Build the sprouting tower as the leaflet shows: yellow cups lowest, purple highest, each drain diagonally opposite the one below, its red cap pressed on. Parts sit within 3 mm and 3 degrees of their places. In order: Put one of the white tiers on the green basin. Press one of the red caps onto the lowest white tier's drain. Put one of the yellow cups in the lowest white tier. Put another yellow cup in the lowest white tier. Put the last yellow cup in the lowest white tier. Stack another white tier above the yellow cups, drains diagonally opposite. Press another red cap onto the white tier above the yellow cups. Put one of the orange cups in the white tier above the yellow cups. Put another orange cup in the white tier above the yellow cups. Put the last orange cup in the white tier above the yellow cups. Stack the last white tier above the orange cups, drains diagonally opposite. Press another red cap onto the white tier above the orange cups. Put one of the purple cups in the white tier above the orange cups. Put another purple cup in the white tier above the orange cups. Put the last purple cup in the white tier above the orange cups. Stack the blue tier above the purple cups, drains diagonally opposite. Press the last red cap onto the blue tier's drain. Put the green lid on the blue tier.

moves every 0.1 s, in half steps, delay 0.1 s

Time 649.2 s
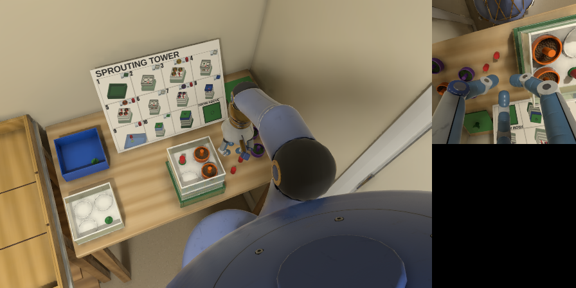C560 R537722375499600499405499531020t500482646i516509646m484509647e546614308

R596546584502492499500e526522592
R595546585502492499500
R595546585502492499500
R594546580503490498500
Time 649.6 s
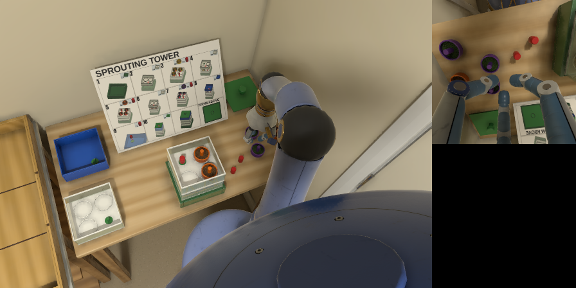C560 R555730391499600499404499526020t500482646i516509646m484509647e550618323

R593546579503492498500
R591546575503492498500
R573544561502494499500
R551540544502496499500
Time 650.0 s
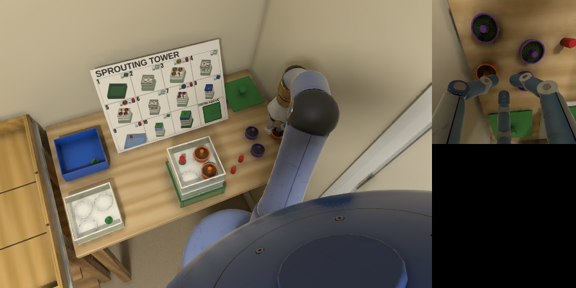C560 R576741407499600499402500520020t500482646i516509646m484509647e561630343

R530530528
R515522514503498498500
R506510505
R501504502
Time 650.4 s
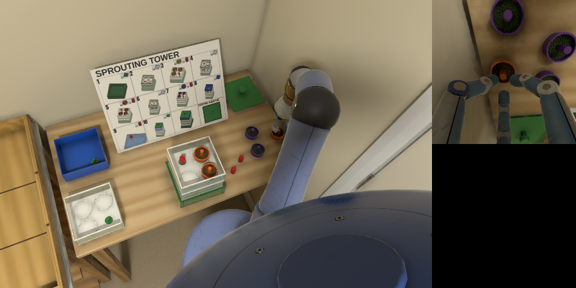C560 R580745411500600500402500519020t500482646i516509646m484509647e564635348

hold
hold
R499508498t500497500i502501500m498501500
R499518498
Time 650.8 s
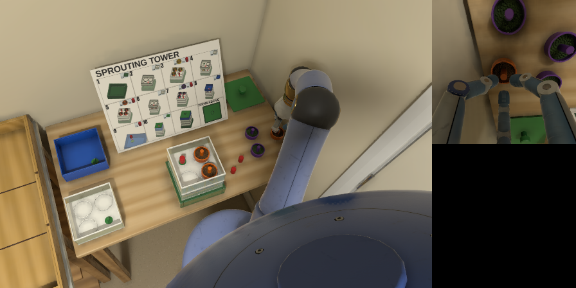C560 R580746411500600500402500519021t500482646i516509646m484509647e564635348

R500526500t500498500
R500526500
R500522500
R500514500
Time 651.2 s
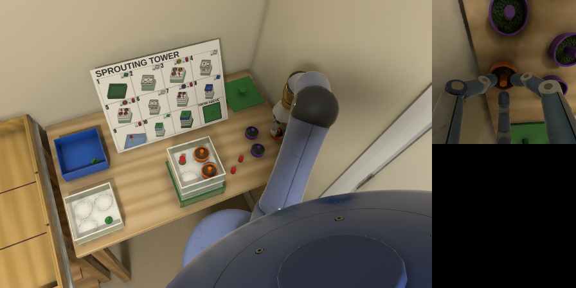C560 R580751411500600500402500519025t500479646i518510646m482510647e564637350

hold
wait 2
Rt500505500i496498500m504498500
hold
Rt500505500m505497500
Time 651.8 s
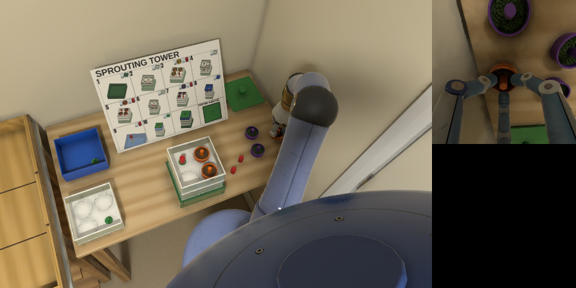C560 R580752411500600500402500519021t500482647i516509646m484509647e565637351

Rt500505500i496498500m505497500
Rt500505500i496498500m505497500
Rt500505500i496498500m505497500
Rt500503500i498499500m505497500
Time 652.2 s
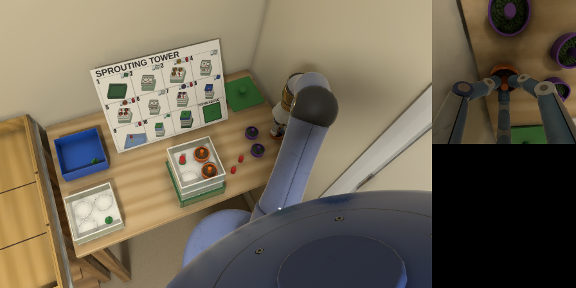C560 R580752411500600500402500519011t500487647i513507647m489506647e565637351

Rt500502499i498499499m502499499
Rt500505497i494496496m506496496
Rt500507496i491495495m508495494
Rt500506497
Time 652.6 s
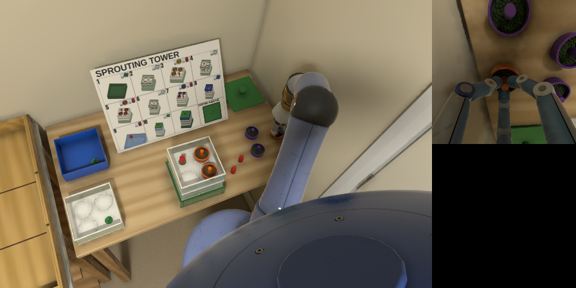C560 R580752411500600500402500519008t500489647i512507646m491505647e565637351

Ri493495496
R499492498m507496496
R494478495
R478460483500498500500
